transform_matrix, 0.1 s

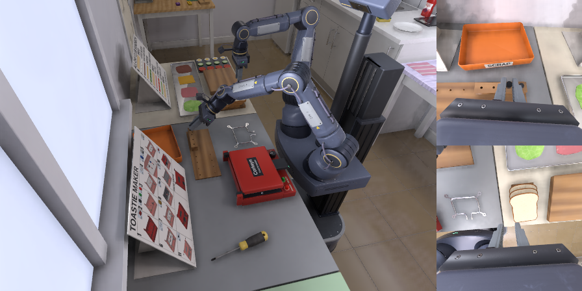R 331 -306 1021, 0 0 -100, 0 -100 0, 24. L 592 -132 899, 70 -6 -71, -9 -100 0, 12. Base. Camera 662 840 1691, -14 -71 -69, -98 20 -1
right matrix: 1.000 0.003 0.000 0.331 0.003 -1.000 0.001 -0.306 0.000 -0.001 -1.000 1.021; gripper: 0.024
left matrix: 0.705 -0.089 0.704 0.592 -0.061 -0.996 -0.065 -0.132 0.707 0.003 -0.708 0.899; gripper: 0.012
base: 0.000 0.000 0.000

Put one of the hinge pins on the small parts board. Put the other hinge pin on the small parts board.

left matrix: 0.706 -0.085 0.704 0.594 -0.058 -0.996 -0.061 -0.131 0.706 0.002 -0.708 0.896; gripper: 0.000
